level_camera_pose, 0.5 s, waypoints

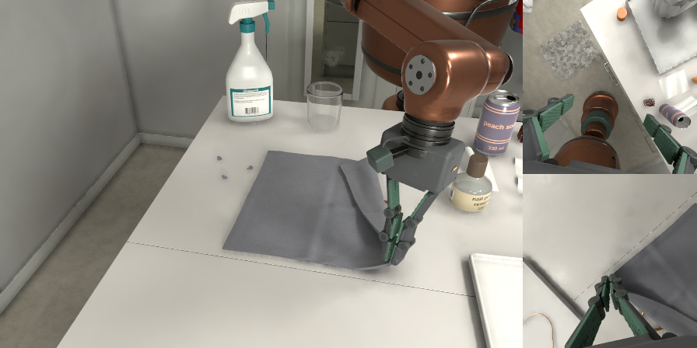R 185 517 531, -11 99 -12, -77 -1 64, 3. L 749 299 1001, 0 100 0, -85 0 -52, 138. Camera 571, -1 58 81, 100 2 0
R546629383489599488423499564003 L687575500500600500415500448138

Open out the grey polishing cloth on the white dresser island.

R547633382489599487423500564000
